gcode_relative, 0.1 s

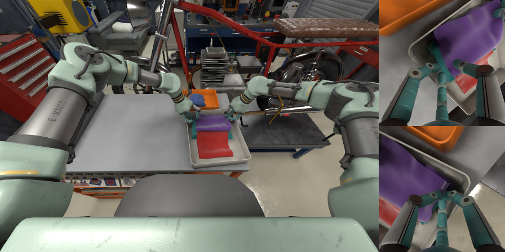R 599 -229 935, 11 28 -95, 2 -96 -28, 2, tips 0 -10 147, 6 6 146, -7 5 146. L 565 -12 957, -1 -39 -92, 5 -92 39, 22, tips 0 34 147, 10 -6 147, -10 -6 147. Base. Head 0 52. Camera 103 -1 1486, 61 0 -79, 0 -100 0

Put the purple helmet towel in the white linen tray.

T1 G91 G1 X0.0 Y0.0 Z0.0 A0.0 B0.0 C0.0 S0.1
